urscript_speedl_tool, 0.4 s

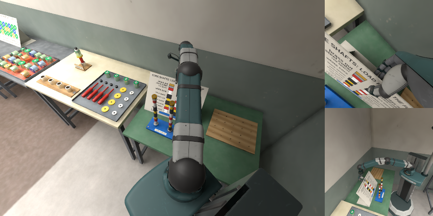R 105 678 767, -24 80 -55, 32 60 73, 30, tips 15 22 124, 21 67 126, 4 68 125. Base. Head -36 52. Camera 1645, 0 78 62, 100 0 0

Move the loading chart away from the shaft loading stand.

speedl(in_tool([0.000, 0.000, 0.000, 0.00, 0.00, 0.00]), a=5)
rq_move(216)
set_thumb([0.000, 0.014, 0.000])
set_index([0.000, -0.022, -0.002])
set_middle([0.000, -0.016, 0.000])
set_base([0.000, 0.000, 0.000])
set_head([0.00, 0.00])
